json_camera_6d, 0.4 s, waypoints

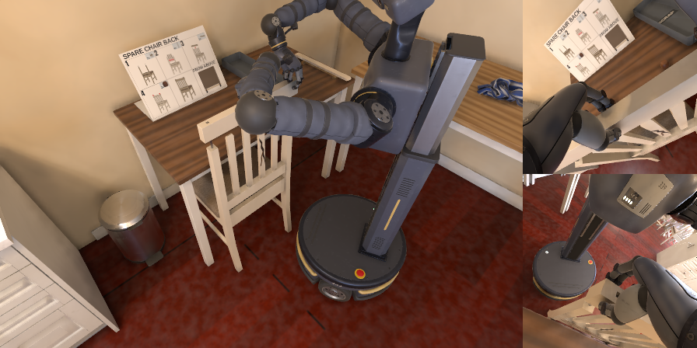R 117 -351 1218, 2 67 74, 65 55 -52, 24, tips 15 28 124, 25 67 125, 6 67 125, -10 43 56, -22 42 51. L -32 -255 1132, 2 68 74, 65 55 -52, 24, tips 15 -28 124, 24 -66 126, 6 -67 125, -10 -42 56, -22 -42 51. Base. Camera 1641, -2 -67 -74
{"right": {"position": [0.117, -0.351, 1.218], "rotation": [0.757, -0.492, 0.430, 0.653, 0.551, -0.519], "gripper": 0.024, "thumb": [0.015, 0.028, 0.124], "index": [0.025, 0.067, 0.125], "middle": [0.006, 0.067, 0.125], "ring": [-0.010, 0.043, 0.056], "little": [-0.022, 0.042, 0.051]}, "left": {"position": [-0.032, -0.255, 1.132], "rotation": [0.756, -0.494, 0.429, 0.654, 0.547, -0.523], "gripper": 0.024, "thumb": [0.015, -0.028, 0.124], "index": [0.024, -0.066, 0.126], "middle": [0.006, -0.067, 0.125], "ring": [-0.010, -0.042, 0.056], "little": [-0.022, -0.042, 0.051]}, "base": [0.000, 0.000, 0.000]}

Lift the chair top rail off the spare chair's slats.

{"right": {"position": [0.115, -0.383, 1.182], "rotation": [0.756, -0.492, 0.431, 0.654, 0.551, -0.518], "gripper": 0.009, "thumb": [0.019, 0.060, 0.111], "index": [0.022, 0.049, 0.119], "middle": [0.005, 0.050, 0.118], "ring": [-0.010, 0.043, 0.056], "little": [-0.021, 0.041, 0.051]}, "left": {"position": [-0.032, -0.291, 1.095], "rotation": [0.757, -0.494, 0.429, 0.654, 0.547, -0.523], "gripper": 0.009, "thumb": [0.019, -0.060, 0.111], "index": [0.021, -0.048, 0.119], "middle": [0.005, -0.049, 0.118], "ring": [-0.011, -0.043, 0.056], "little": [-0.021, -0.041, 0.051]}, "base": [0.000, 0.000, 0.000]}
